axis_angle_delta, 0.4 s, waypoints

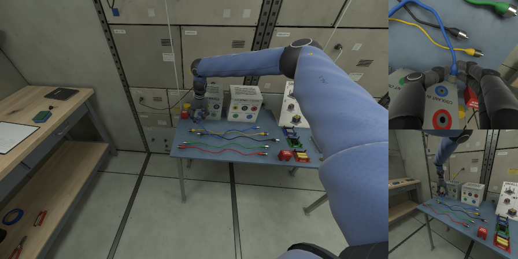R 923 -176 73, 5 0 -100, -6 100 0, 12, tips 0 -17 175, 15 15 177, -15 19 178. Base. Camera 137 -22 753, 71 -11 -70, -16 -99 0

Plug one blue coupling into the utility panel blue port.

position: 0.9 -1.0 -0.4; rotation: -0.02 -0.03 -1.00 11.0; gripper: 0.0; thumb: 0.0 1.4 -0.5; index: 0.0 -1.1 -0.4; middle: 0.0 -1.4 -0.5
base: 0.0 0.1 0.0
